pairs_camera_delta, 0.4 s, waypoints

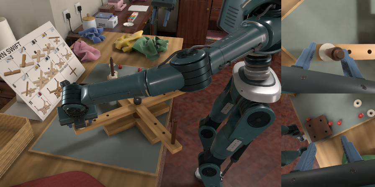R 91 -353 1139, -22 96 16, -90 -27 34, 54. L -205 97 777, -16 41 90, 95 -19 26, 54. Base. Camera 645, 0 -80 -59

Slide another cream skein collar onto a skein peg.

R: position x=+0 y=+0 z=+0 | L: position x=+2 y=-77 z=-38 rotation rx=+0.0 ry=-0.4 rz=-0.3 | base forward=+0 left=+0 turn_left=+0.0
